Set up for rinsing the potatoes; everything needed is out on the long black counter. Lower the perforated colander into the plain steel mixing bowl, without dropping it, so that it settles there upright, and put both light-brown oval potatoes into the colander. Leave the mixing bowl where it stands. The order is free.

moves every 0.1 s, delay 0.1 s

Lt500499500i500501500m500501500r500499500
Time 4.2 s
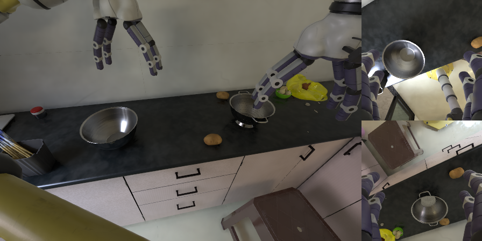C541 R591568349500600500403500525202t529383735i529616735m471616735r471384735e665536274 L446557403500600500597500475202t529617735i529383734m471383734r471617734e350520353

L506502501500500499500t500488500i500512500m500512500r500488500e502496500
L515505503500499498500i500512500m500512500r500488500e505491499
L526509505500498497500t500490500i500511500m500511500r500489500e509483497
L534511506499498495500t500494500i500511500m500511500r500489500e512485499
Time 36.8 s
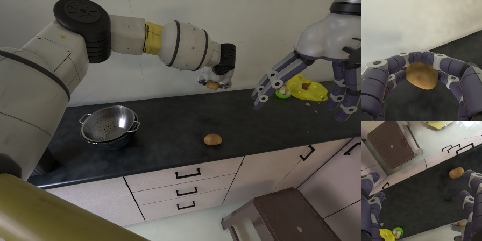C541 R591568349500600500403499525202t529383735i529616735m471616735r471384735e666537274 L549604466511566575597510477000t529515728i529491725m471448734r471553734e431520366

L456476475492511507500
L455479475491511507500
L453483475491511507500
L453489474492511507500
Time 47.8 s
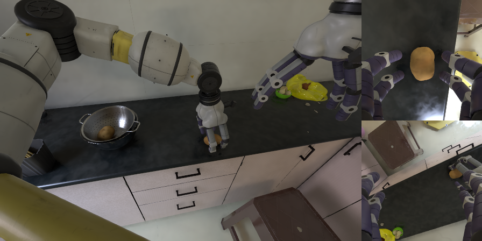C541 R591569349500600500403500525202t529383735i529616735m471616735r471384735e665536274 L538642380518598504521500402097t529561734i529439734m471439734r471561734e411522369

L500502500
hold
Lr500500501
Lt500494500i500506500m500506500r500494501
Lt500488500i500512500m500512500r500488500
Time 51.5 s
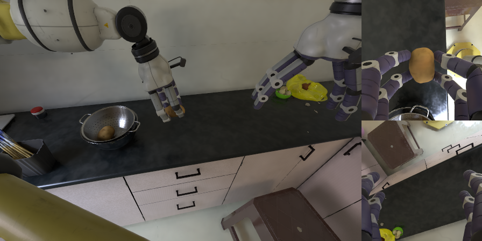C541 R591568349500600500403500525202t529383735i529616735m471616735r471384735e666536274 L488598381532595503510500400052t529539734i529461734m471465734r471535734e346518349

L446497503499503497500i500521494r500484496e452525473
L445500504499503497500e455528472
L446502504499504497500e458529470
L446502504499504497500e463528469
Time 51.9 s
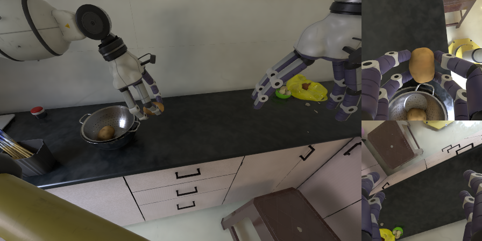C541 R591568349500600500403500525202t529383735i529616735m471616735r471384735e666537274 L465596382538592502504500400052t529539734i529462734m471465734r471535734e324530337

L446501503499504498500e466528469
L446499503499503498500e469527469
L448499504499503498500e473525470
L448501504499504497500e477525471
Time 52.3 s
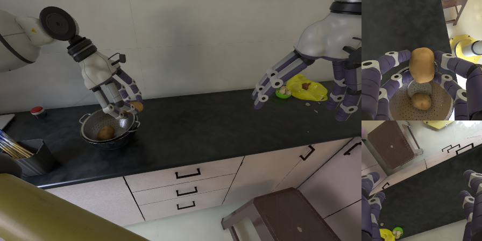C541 R591568349500600500403500525202t529383735i529616735m471616735r471384735e666537274 L442596383544590499498500400052t529539734i529462734m471465734r471535734e307543322

L449506503499504497500
L456517502499503498500
L468530501500502499500
L485539500500501500500
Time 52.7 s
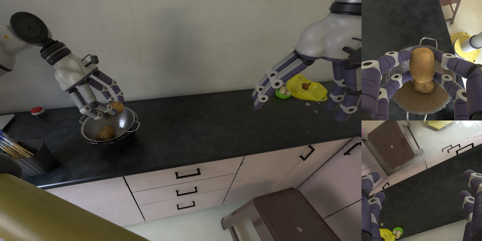C541 R591568349500600500403500525202t529383735i529616735m471616735r471384735e666537274 L421599385550587496492500400052t529539734i529462734m471465734r471535734e297555309

L498543499
L506543499
L508540499
L507535499
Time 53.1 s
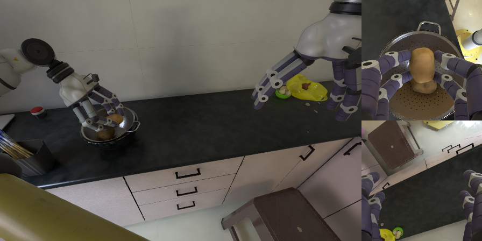C541 R591568349500600500403500525202t529383735i529616735m471616735r471384735e665537274 L418617385550586495491500400052t529539734i529462734m471465734r471535734e295560305

L504529500
L504522500
L504517500
L502510500
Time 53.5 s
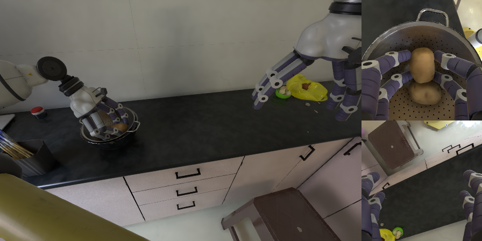C541 R591568349500600500403500525202t529383735i529616735m471616735r471384735e665536274 L421630384550587495491499400052t529539734i529462734m471465734r471535734e295561306

hold
hold
hold
hold
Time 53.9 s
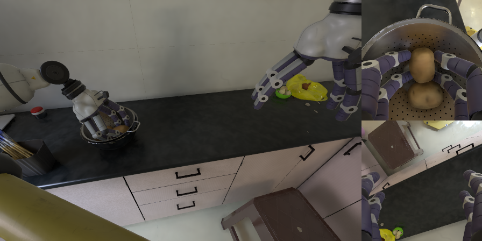C541 R591568349500600500403500525202t529383735i529616735m471616735r471384735e665537274 L422633385550587496491500400052t529539734i529462734m471465734r471535734e295562306

hold
hold
L499499499
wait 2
Lt500486496i500522493m500516495r500486496
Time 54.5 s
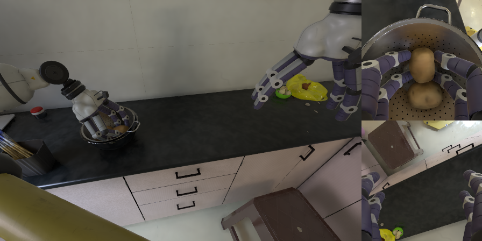C541 R591568349500600500403500525202t529383735i529616735m471616735r471384735e665537274 L421633384550587496491500400052t529539734i529462734m471465734r471535734e295562305

hold
Lt500493498i500511497m500508498r500493498
Lt500501500i500500501m500501500r500499500
Lt500502500i500498500m500498500r500502500
Lt500504500i500496500m500496500r500504500
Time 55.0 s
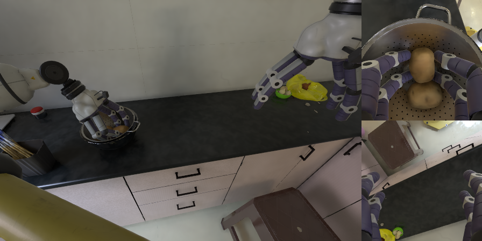C541 R591568349500600500403500525202t529383735i529616735m471616735r471384735e665537274 L421633384550587496491500400055t529541734i529460735m471464734r471536734e295562305

Lt500506500i500494499m500491500r500509500
L500500500t500503500m500490500r500510500
Li500497500m500493500r500506500
Lm500498500
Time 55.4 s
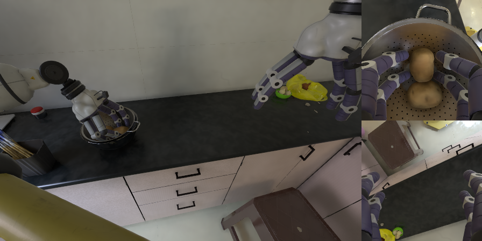C541 R591568349500600500403500525202t529383735i529616735m471616735r471384735e665536274 L421633384550587496491500400065t529546734i529455734m471455734r471545734e295562305

L499494500
L497484501
L495473501
L493464501
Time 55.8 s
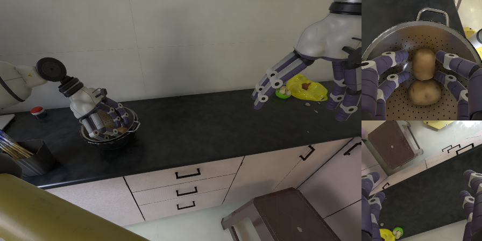C541 R591568349500600500403500525202t529383735i529616735m471616735r471384735e665537274 L420628384550587496492500400065t529545734i529454735m471454734r471546734e295562305

L492459501
L492454501
L494452498
L497453492
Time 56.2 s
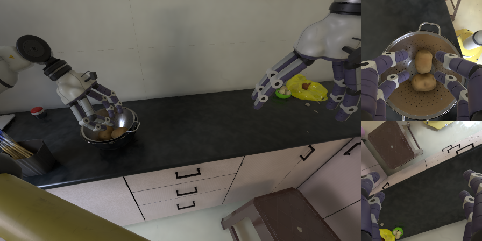C541 R591568349500600500403500525202t529383735i529616735m471616735r471384735e665537274 L417610385550586497492501400065t529545734i529454735m471454734r471546734e294561304

L502455485
L507458476
L512463470
L515469466
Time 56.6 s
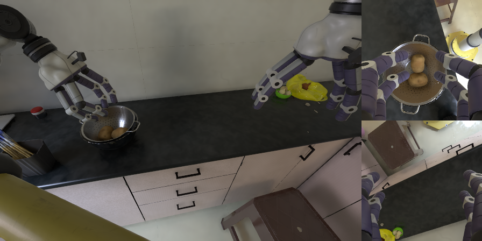C541 R591568349500600500403500525202t529383735i529616735m471616735r471384735e665537274 L418591377550587497492501400065t529545734i529454735m471454734r471546734e295558304

L517473465
L518475466e502491501
L516478469e502490502
L513482473
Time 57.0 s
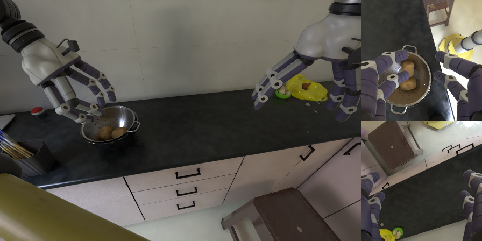C541 R591569349500600500403500525202t529383735i529616735m471616735r471384735e665537274 L425580362549587498493502400065t529545734i529454735m471454734r471546734e295557304

L508490482
L504495493
L501499499
hold
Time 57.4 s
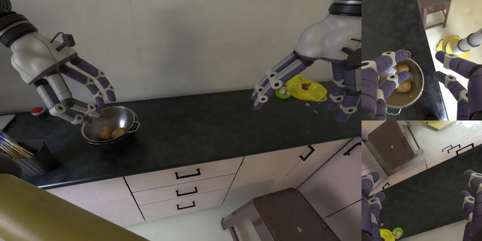C541 R591569349500600500403500525202t529383735i529616735m471616735r471384735e666537274 L428576356549587497492501400065t529545734i529454735m471454734r471546734e295554304

hold
hold
hold
hold
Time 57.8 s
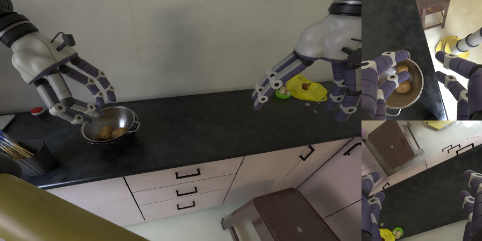C541 R591569349500600500403500525202t529383735i529616735m471616735r471384735e666537274 L428576356550587496492500400065t529545734i529454735m471454734r471546734e295554305

hold
hold
hold
hold
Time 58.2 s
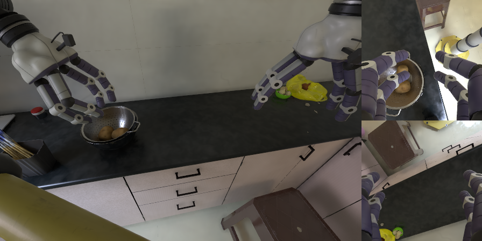C541 R591569349500600500403500525202t529383735i529616735m471616735r471384735e666537274 L428576356550587496491500400065t529545734i529454735m471454734r471546734e295554305

hold
hold
hold
hold
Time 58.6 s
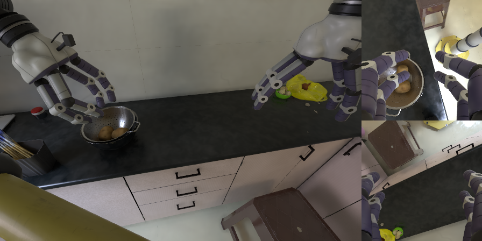C541 R591569349500600500403500525202t529383735i529616735m471616735r471384735e666537274 L428576356550587496491500400065t529545734i529454735m471454734r471546734e295554305

done
